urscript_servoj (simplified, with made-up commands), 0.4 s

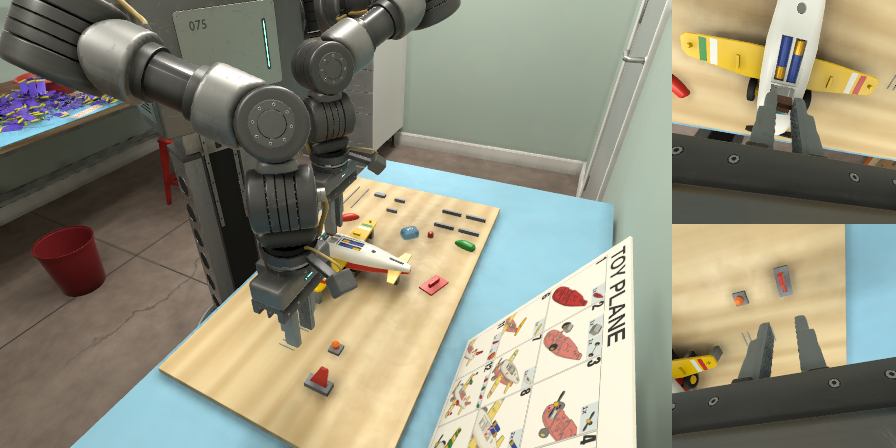R joints 104 13 -128 71 -61 24 -53, 630 -200 920, 0 0 -100, 39 -92 0, 24. L joints 102 -2 -110 101 -67 7 35, 449 -1 912, 1 0 -100, 38 -92 0, 16. Torso joints 730. Camera 986 -390 1364, -67 49 -56, 62 79 -4
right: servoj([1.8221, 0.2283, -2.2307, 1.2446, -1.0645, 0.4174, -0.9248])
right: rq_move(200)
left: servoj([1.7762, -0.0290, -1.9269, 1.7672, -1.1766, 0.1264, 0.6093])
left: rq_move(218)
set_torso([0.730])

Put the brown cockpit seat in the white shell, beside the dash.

right: servoj([1.8224, 0.2292, -2.2303, 1.2462, -1.0645, 0.4166, -0.9242])
left: servoj([1.7505, -0.0314, -1.9405, 1.7594, -1.1688, 0.1018, 0.6116])
left: rq_move(234)
